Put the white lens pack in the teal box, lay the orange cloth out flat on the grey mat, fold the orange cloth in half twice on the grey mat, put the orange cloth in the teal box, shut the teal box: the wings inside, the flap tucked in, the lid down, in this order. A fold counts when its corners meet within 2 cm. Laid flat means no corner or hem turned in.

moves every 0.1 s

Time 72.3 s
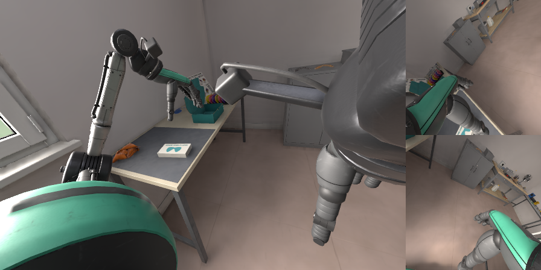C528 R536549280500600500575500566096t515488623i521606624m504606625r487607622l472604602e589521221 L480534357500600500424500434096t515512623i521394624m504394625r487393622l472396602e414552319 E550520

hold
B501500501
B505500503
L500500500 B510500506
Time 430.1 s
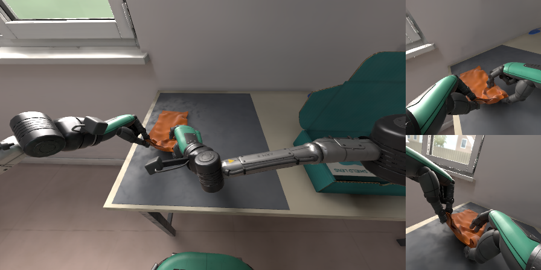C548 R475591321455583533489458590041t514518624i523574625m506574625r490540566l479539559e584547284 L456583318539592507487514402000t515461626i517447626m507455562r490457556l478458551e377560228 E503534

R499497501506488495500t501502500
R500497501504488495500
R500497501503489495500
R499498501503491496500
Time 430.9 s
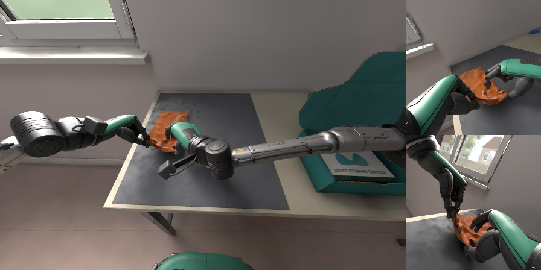C548 R475590321457585529464454581039t515520624i523574625m506574625r490540566l479539559e588540283 L456583318539592507487514402000t515461626i517447626m507455562r490457556l478458551e377560228 E503534

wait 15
R500500499m500499500
R500500498t500504500i500496500m500496500
R501500497
Rt500504500m500496500
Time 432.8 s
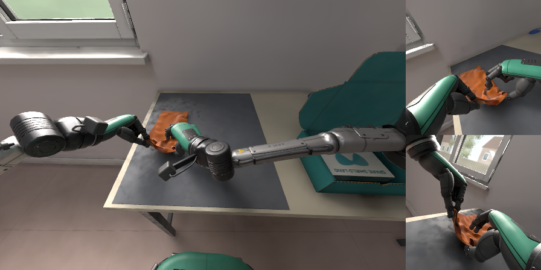C548 R475590321457585529464454581034t515522624i523571625m506571625r490540566l479539559e588540283 L456583318539592507487514402000t515461626i517447626m507455562r490457556l478458551e377560228 E503534

R501500498t500504500i500496500m500496500
R502500498m500496500
R502500498t500504500i500496500m500496500
R501500498t500504500i500496500m500496500
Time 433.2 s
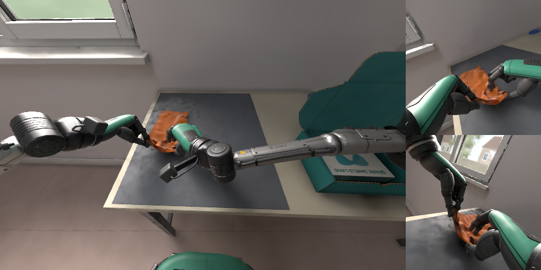C548 R475590320457585529464454581025t515526624i523567625m506566625r490540566l479539559e588541283 L456583318539592507487514402000t515461626i517447626m507455562r490457556l478458551e377560228 E503534

R501500498t500504500i500496500m500496500
R502500498t500504500i500496500m500496500
R502500498t500504500i500496500m500496500
R502500498t500504500i500496500m500496500
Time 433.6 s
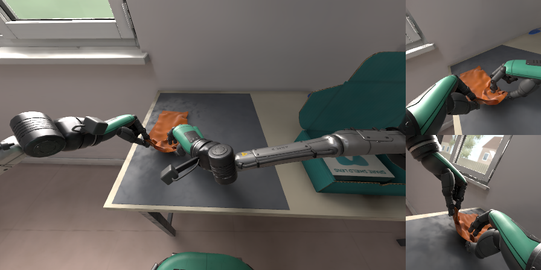C548 R476590319457585529464454581016t515531624i523562625m506561625r490540566l479539559e589541282 L456583318539592507487514402000t515461626i517447626m507455562r490457556l478458551e377560228 E503534

R502500498t500504500i500496500m500495500
R501500498t500504500i500496500m500495500
R501500498t500504500i500496500m500495500
R502501498t500504500i500496500m500495500
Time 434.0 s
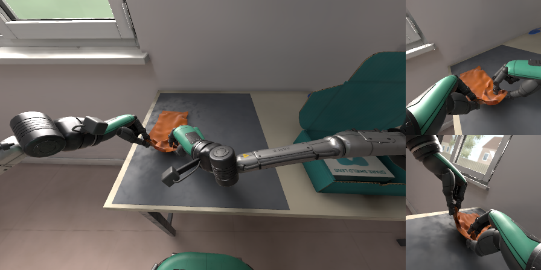C548 R477590318457585529464454581006t515536624i523557625m506556625r490540566l479539559e590541282 L456583318539592507487514402000t515461626i517447626m507455562r490457556l478458551e377560228 E503534

Rt500504500i500495500m500495500
Rt500505500i500495500m500495500
Rt499505500i500495500m500494500
Rt499506500i500495500m500495500
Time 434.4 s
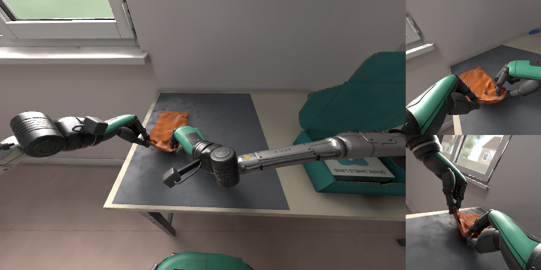C548 R477591318457585529464454581000t516538625i524553626m506551626r490540566l479539559e590541282 L456583318539592507487514402000t515461626i517447626m507455562r490457556l478458551e377560228 E503534

Rt499507499i500494498
Ri500495499m500497499
Rt500514495i498494498m499493496r500500499l500500499
Rt501523491i496490496m499489493r500500497l500500497
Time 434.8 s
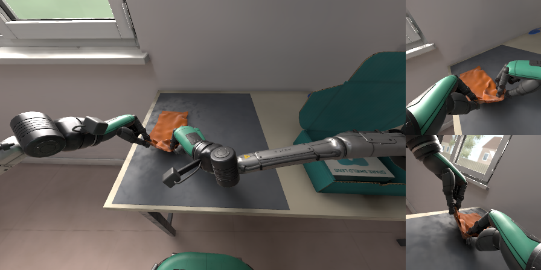C548 R477591318457585529464454581000t516538626i525551626m506550627r490540566l479539559e590541282 L456583318539592507487514402000t515461626i517447626m507455562r490457556l478458551e377560228 E503534

Rt502529488i495487495m498486492
Rt502528488r500500497
Ri496486494r500500497l500500498
Rl501500498
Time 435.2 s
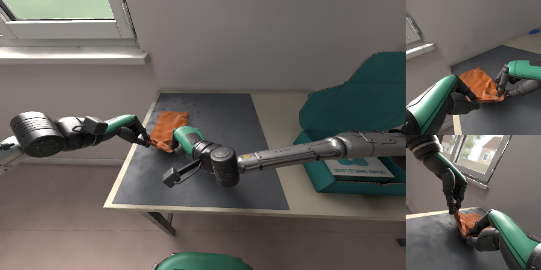C548 R477591318457585529464454581000t516539626i524550626m508549627r490540562l479540556e590541282 L456583318539592507487514402000t515461626i517447626m507455562r490457556l478458551e377560228 E503534

Rr500500497l501501498
Rr500500497l500501498
Ri494488495l500500498
Rr500501497l500500498
R500499500l500501498 L499499500
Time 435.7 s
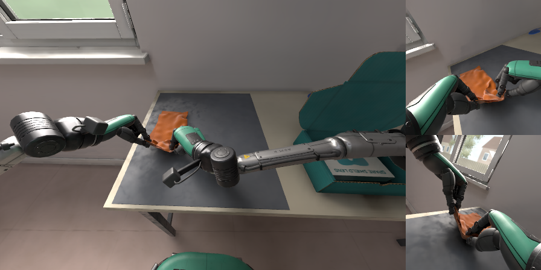C548 R477591318457585529464454581000t516539626i526549625m508549627r490540558l479540553e590541282 L456583318539592507487514402000t515461626i517447626m507455562r490457556l478458551e377560228 E503534

R501498499
R501497499499501500500r500501499l500501499 L499498500501500501500
R501495500498502501500 L500497500
R500493500498502501500r499501499 L500496501501499501500t502479493i503518493
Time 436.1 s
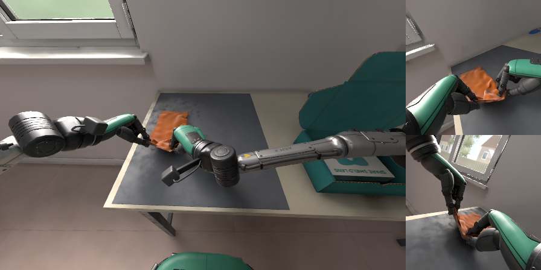C548 R477590318457585529466455582000t516539626i526550625m508549627r490541557l478541551e590541282 L456582318539592508487514402000t515461626i517447626m507455562r490457556l478458551e377559228 E503534

R500492501498502500500r499501499e498492502 L499495501t502478492i503519492
R500491502497503500500 L499494501501499501500t502481494i503516494
R500490502497503501500r500501499 L500493502502499501500
R500489502497503501500 L500492503
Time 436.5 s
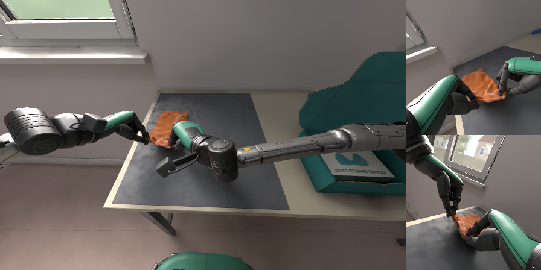C548 R477586318457586527469458585000t516539626i526549625m508549627r490542556l478542551e590538282 L455580319537592511488516402000t514460626i516447626m507455562r490457556l478458551e377559229 E503534

R500488503497503501500 L500491503501499501500
R500487503496503501500 L500490503501499501500
R500486503496503501500e498488502 L500490502501499501500
R500485503497503501500 L500489502501499501500
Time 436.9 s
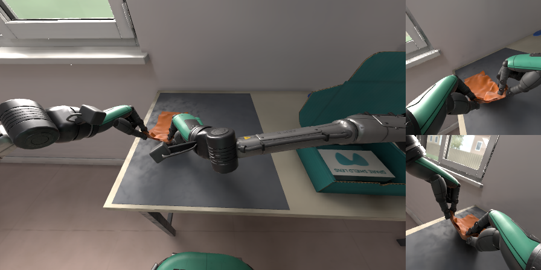C548 R477580320457587524474462589000t516539626i526549625m508549627r490543556l478542551e589534283 L455576320536593512489517402000t514460626i516447626m507455562r490457556l478458551e376556231 E503534

R500484503497503501500 L500488504501498501500
R500483505496503502500 L500487505500498501500
R501483508496503502500 L500485506500498501500
R501482509496503502500 L500484507500498501500
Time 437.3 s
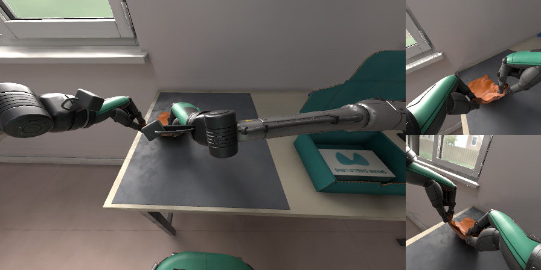C548 R477573322456587522479467592000t516539626i526549625m508549627r490543556l478542551e589530283 L455570322534593514492518402000t514460626i516447626m507455562r490457556l478458551e376552235 E503534

R500481509496503502500e499487500 L500482508500498501500
R500480510496503502500 L500481509500498501500
R500480509496503502500 L500482509500498501500
R501480509497503502500 L501482508500498500500
